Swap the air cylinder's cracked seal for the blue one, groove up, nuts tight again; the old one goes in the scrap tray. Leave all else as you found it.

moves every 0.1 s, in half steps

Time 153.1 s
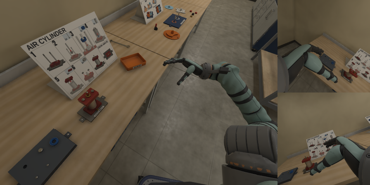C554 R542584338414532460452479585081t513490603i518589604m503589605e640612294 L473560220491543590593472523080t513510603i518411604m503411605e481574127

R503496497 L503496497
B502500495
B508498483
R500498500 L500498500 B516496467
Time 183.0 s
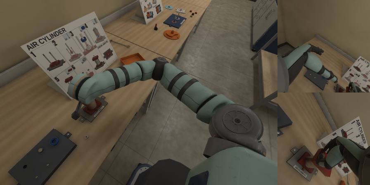C554 R452618324511598518413500550008t517524591i515553592m505536563e532585344 L434560249494543590594472520080t513510603i518411604m503411605e440568153

R530498500
R501498462
R476496447m501501500
R468496462i501497499
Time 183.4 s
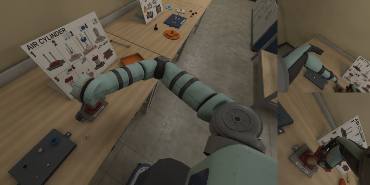C554 R454619322510598518414500550008t515526590i514557593m505536563e530584342 L434560251493543590594472520080t513510603i518411604m503411605e440568153

R474494496i501496498
R502496534i500499499
R530498557
R539498533
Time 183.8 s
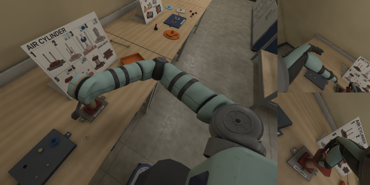C554 R452618323510598518413500550007t520525590i515552591m506537563e532584343 L434560249494543590594472520080t513510603i518411604m503411605e440568153

R532500503t496501500
R502498466t498500500i500500501
R477496449t499500500
R467498460
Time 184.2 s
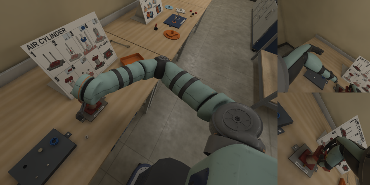C554 R453618321510598518414500550009t515526590i514557593m506537563e530584342 L435560251493543590594473520080t513510603i518411604m503411605e440568153

R473496492i501495498
R502496534i500499499
R530496557
R539498533
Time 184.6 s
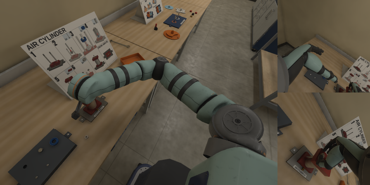C554 R452618324511598518413500550009t516524591i515552591m506537563e532584344 L434560249494543590594472520080t513510603i518411604m503411605e440568153

R530498498
R503498462
R479496448t500498500i500503500
R479498463i500500499
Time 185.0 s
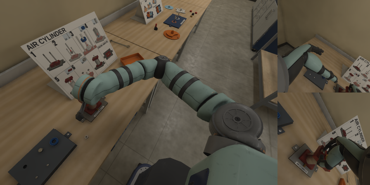C554 R453618320510598518414500550009t515525590i514557593m506537563e530584343 L434560251493543590594472520080t513510603i518411604m503411605e440568153

R488496499
R502496519e508512503
R509496525t500499500
R507498516
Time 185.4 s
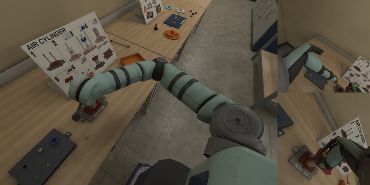C554 R452618322511598518413500550011t515524591i514556592m506537563e531585343 L434560250494543590594472520080t513510603i518411604m503411605e440568153

R505498507
hold
hold
R497496488t500503500i500497500
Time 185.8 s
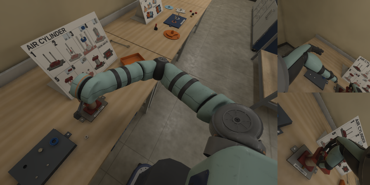C554 R452618323511598518413500550011t514523590i514556592m506537563e531585343 L434560250494543590594472520080t513510603i518411604m503411605e440568153

R494496481t500503499i500497499m500500499
R493496479t500502500i500498500m499500500
R492496482t500503499i500497499m499500499
R490496491t500507497i501493497m500500497
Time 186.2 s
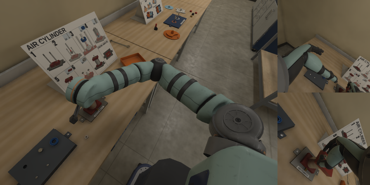C554 R450618319511598518414500550007t515526590i515553591m505537562e528585341 L434560250493543590594472520080t513510603i518411604m503411605e440568153

R492496506t500499500i500499500m500499500
R511496535t500498501i500502501m500500501
R532498553
R537496529
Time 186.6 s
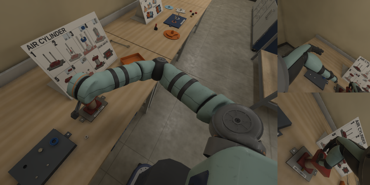C554 R451618323510598518413500550005t521527589i515552591m505537562e531585343 L434560249494543590594472520080t513510603i518411604m503411605e440568153

R535500504
R508500468t496500500
R478498451t499500500
R465500461
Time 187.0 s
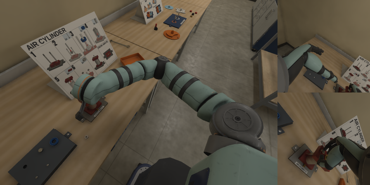C554 R453618321510598518414500550009t514526590i514557593m505537562e530584342 L435560251493543590594473520080t513510603i518411604m503411605e440568153

R471496493i500495498
R500494530501500502500
R531496554i500499500
R539498533
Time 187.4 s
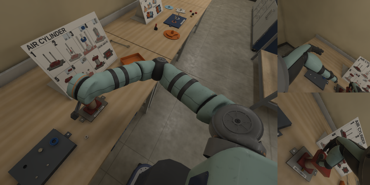C554 R451617323510598518413500550008t519525590i515553591m505537562e531585343 L434560249494543590594472520080t513510603i518411604m503411605e440568153

R532500503
R504500465
R476496447
R467496460
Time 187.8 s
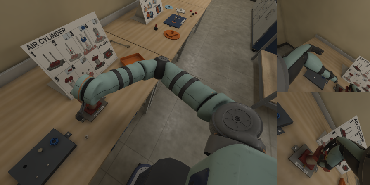C554 R453618320510598518414499551008t515526590i514556593m505537562e530584342 L434560251493543590594472520080t513510603i518411604m503411605e440568153

R472494495
R502496534
R530498557
R539498533
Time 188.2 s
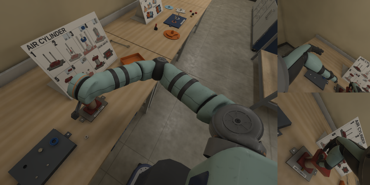C554 R450618323510598518414500550008t516525591i515553592m505537562e532585343 L434560249494543590594472520080t513510603i518411604m503411605e440568153

R529498496
R503498462
R478496446t500498500i500503500
R477498464
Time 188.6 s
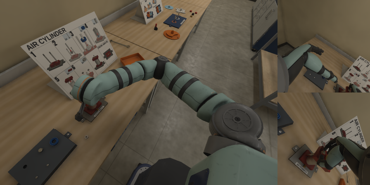C554 R454618322510598518414499551009t515526590i514557593m505537562e530584342 L434560251493543590594472520080t513510603i518411604m503411605e440568153

R491496500
R503498523
R510502526t500499500
R507502516
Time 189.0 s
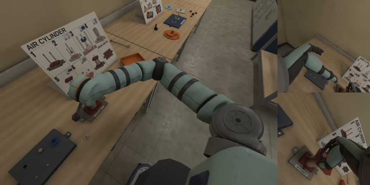C554 R452618322510598518414499550010t515524590i515556592m505537562e530585343 L434560250494543590594472520080t513510603i518411604m503411605e440568153

hold
hold
hold
R504500500476464506500
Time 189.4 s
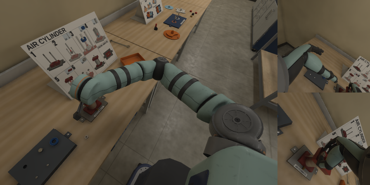C554 R452619323510598518414499550011t515523590i515556592m505537562e531585343 L434560250494543590594472520080t513510603i518411604m503411605e440568153

R506500504457432512500t500503500i500497500
R505496507471450513500t500505500i500495500
R504496505i500495500
Ri500495500
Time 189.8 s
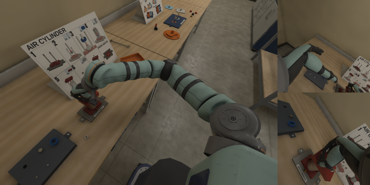C554 R452619323500600500402500520005t515527590i515552592m505537562e541590347 L435560250493543590594473520080t513510603i518411604m503411605e440568153

Ri501495500
Rt500498500i500499499
Rt501502498i501496497m500500499
Rt501506497i501494496m500500497
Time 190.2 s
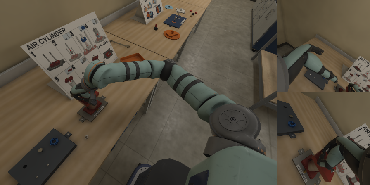C554 R452619322500600500402500520005t515526590i515550592m505537562e541590348 L434560250494543590594472520080t513510603i518411604m503411605e440568153

Rt501507496i502493496
Rt501508497i502492497m500500497
Rm500500497
R502492499
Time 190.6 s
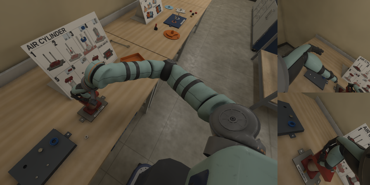C554 R452619323500600500402500520002t515528589i517549591m505537558e541590348 L434560250494543590594472520080t513510603i518411604m503411605e440568153

R502490499i500492496m500500497
R502480499t500504498i499494497
R505470498t501505497m500500498
R518466486t500507496i501493496m500500498
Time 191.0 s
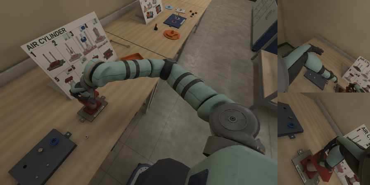C554 R452616323500600500402500520000t515529590i516547591m505537555e541589348 L434560250494543590594472520080t513510603i518411604m503411605e440568153

R533480470t500508497i501492496
R548496450i501495498m500501498
R491500510500500500500i501495498
Rt500505498
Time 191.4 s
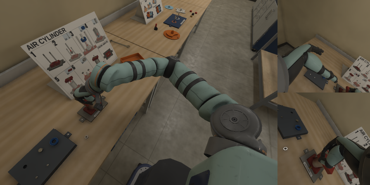C554 R456614319500600501402499520000t515533588i516543590m505538552e542587349 L435560250493543590594472520080t513510603i518411604m503411605e440568153

Ri501494497
Rt501506498
hold
Ri501495498m500500501
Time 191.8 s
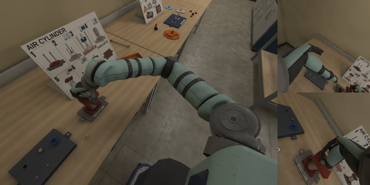C554 R454614321500600500402500520000t515534589i517542590m505538552e542587348 L434560250494543590594472520080t513510603i518411604m503411605e440568153

Rt500501499i500500499m500499503
Rt500493501i498508501m500499507
Rt499489502i496514502m500501506
Rm500499506
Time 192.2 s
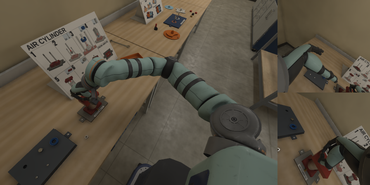C554 R454614321500600500402500520000t515531590i517546591m505537557e542587348 L434560250494543590594472520080t513510603i518411604m503411605e440568153

Rt499494500m500500504
Rm500499503
hold
R503498501502504499500
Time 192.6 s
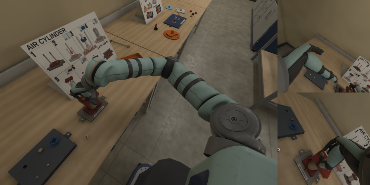C554 R454614321500600500402500520011t514523590i515555592m505536562e542587348 L434560250494543590594472520080t513510603i518411604m503411605e440568153

R499498503508512499500
R493498505514520496500
R493498505515524495500
R495500504515526495500
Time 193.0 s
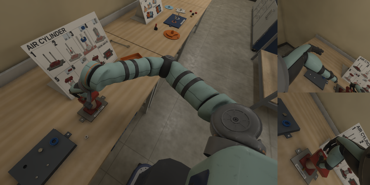C554 R453615322503600508406500533011t514523590i515556592m505536562e538585347 L434560250493543590594472520080t513510603i518411604m503411605e440568153

R499504503515526495500
R500506500515524495500
R502510499511518495500
R501512497507510497500t501503500i500497499
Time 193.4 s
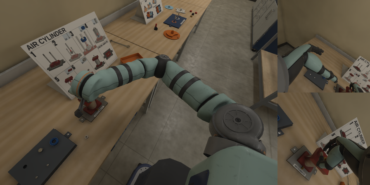C554 R452617323509598517413500549011t514523590i515556592m505536562e532583344 L434560250493543590594472520080t513510603i518411604m503411605e440568153

R499506487t501502500
R496498482500502500500t501500501i500499500
R496496480t500500499i500499500
R492498482t500505498i501495498m500500498
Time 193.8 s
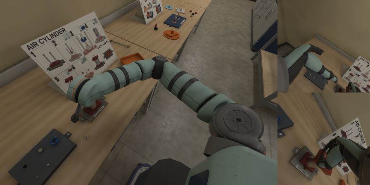C554 R451618320510598518414500551009t515524590i515554592m505536562e529583342 L434560250493543590594472520080t513510603i518411604m503411605e440568153

R489498494t500502500i500499500m500501500
R495496513t500503500i500497499m500500499
R516496541t500499501i500502501m500500501
R533496551i500502501
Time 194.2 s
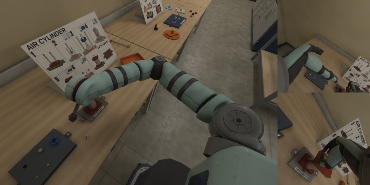C554 R449618321511598518414500551004t515527590i515551591m505537561e530583342 L434560250494543590594472520080t513510603i518411604m503411605e440568153

R537496525
R526500489t497502500
R498498457t499501500
R475496450
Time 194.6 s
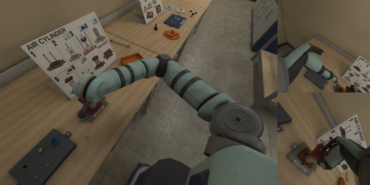C554 R454618323510598518414499551009t514526591i514558594m505536562e532583344 L434560251494543590594472520080t513510603i518411604m503411605e440568153

R467496469i501494498
R478496505i500496498
R508496542i500499499
R532498553
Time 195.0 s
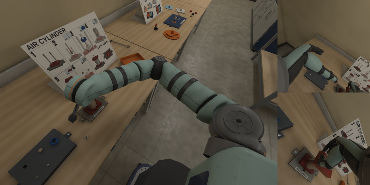C554 R450618322511598518414500551007t515526591i515553591m505536562e530583342 L434560249494543590594472520080t513510603i518411604m503411605e440568153

R538498527
R526498489
R497498458
R480496450t500497500i500503500
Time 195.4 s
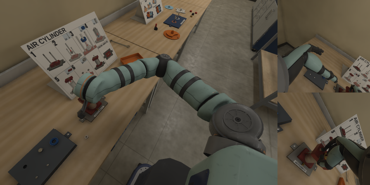C554 R454618323510598518414499551009t514526590i514557593m505537562e532582344 L434560250494543590594472520080t513510603i518411604m503411605e440568153

R482498469
R493496503i500499499
R503500523
R509502525
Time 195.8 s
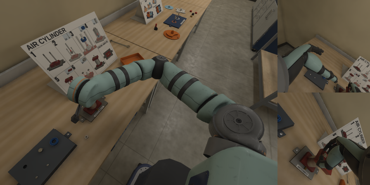C554 R452618321510598518414500551011t514523590i514556591m505537562e530583343 L434560249494543590594472520080t513510603i518411604m503411605e440568153

R506502515
hold
hold
hold
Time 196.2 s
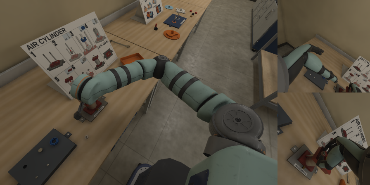C554 R452619323510598518414500551011t514523590i514556591m505537562e531583343 L434560250494543590594472520080t513510603i518411604m503411605e440568153

R503500501477466508500
R502500504460438513500t500503500i500497500
R503496507471456513500t500505500i500495500
R504496505488484508500
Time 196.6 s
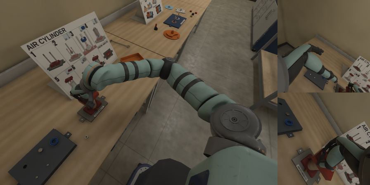C554 R452619323501600501403501524007t514525591i515554591m505536562e541588348 L434560250494543590594472520080t513510603i518411604m503411605e440568153

R502498499i500495500
Rt500497500i501495500
Ri500497500
Rt501502498i501497498m500500499
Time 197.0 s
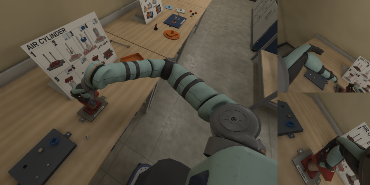C554 R452619323500600500403500523005t514526591i515550592m505536562e542589348 L434560250494543590594472520080t513510603i518411604m503411605e440568153

Rt501508496i501494495m500500497
Rt501511495i502491494
Rm500500497
Rt501510496i502490495m500500497
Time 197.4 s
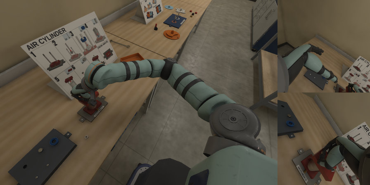C554 R452619323500600500403500523002t515528589i516548590m505537559e542589348 L434560250494543590594472520080t513510603i518411604m503411605e440568153

hold
R502494499500496500500m500500497
R502494499501476502500
R501496497501456502500
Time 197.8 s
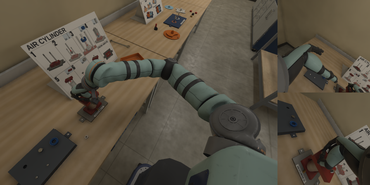C554 R452619323500600500401500511002t515528590i516548591m505537555e542589348 L434560250494543590594472520080t513510603i518411604m503411605e440568153

R501494497500450500500m500500498
R504494498500456500500
R503492501500472500500t500511495i501490495m500501498
R502490504500488500500
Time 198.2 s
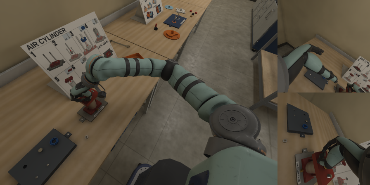C554 R452619322500600500401500483000t516529590i517546591m505537553e543591348 L434560250493543590594472520080t513510603i518411604m503411605e440568153

R502482504
R502474504
R502466504t500512494i500489493
R502472504
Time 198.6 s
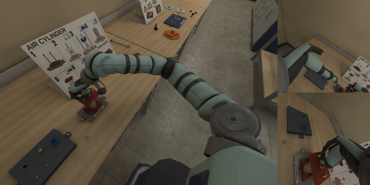C554 R452615323500600501401500483000t516534588i517542589m505538553e543588349 L434560250494543590594472520080t513510603i518411604m503411605e440568153

Ri500493497
R502498499
Rt501509496i501492496
Rt501510495i501492495
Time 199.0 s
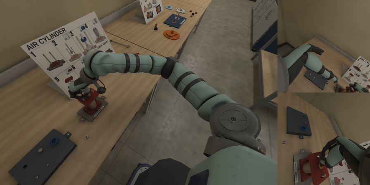C554 R452614323500600500401500483000t515534589i517542590m505538553e543588349 L434560250494543590594472520080t513510603i518411604m503411605e440568153

Ri501491495
hold
Rt501511494i502490494
R502490499500490500500t502516490i503486490
R502480499500476500500t502517489i503486489
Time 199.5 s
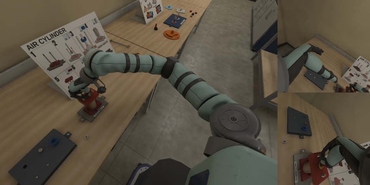C554 R452614323500600500402500480000t515534590i516541591m505538553e542588349 L434560250494543590594472520080t513510603i518411604m503411605e440568153

R501478502500470500500t502513492i503489492m500500501
R502484504500468500500t500502497i500501497m500498503
R500488504498468501500t499491500i498513500m500498506
R497494508498468501500t499487502i498515501m500500505
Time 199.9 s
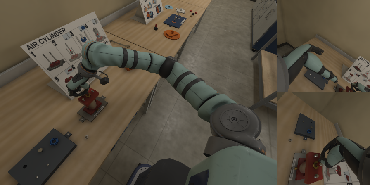C554 R451611323500600500409500457000t515533589i516545589m505536556e541587348 L434560250493543590594472520080t513510603i518411604m503411605e440568153

R498496510500468500500m500500504
R498496510501468502500t500494501m500501504
R498496510501468502500
R498498510500468500500
